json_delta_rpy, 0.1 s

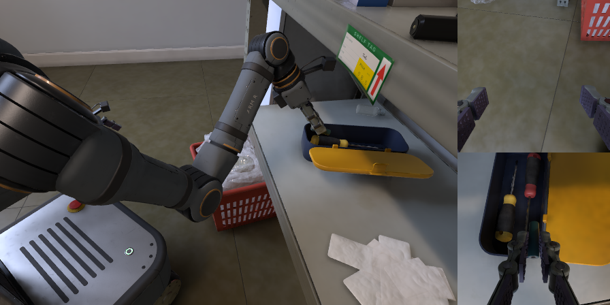R 586 -362 489, 36 -51 -78, -82 -58 0, 13. L 398 225 278, 64 -23 -73, -46 -88 -13, 106. Camera 8 -505 871, 62 44 -66, 59 -81 2

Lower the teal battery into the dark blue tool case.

{"right": {"position": {"x": 11.1, "y": -5.9, "z": -2.4}, "rotation": {"roll": 0.9, "pitch": 0.8, "yaw": -1.1}, "grip": 0.07}}
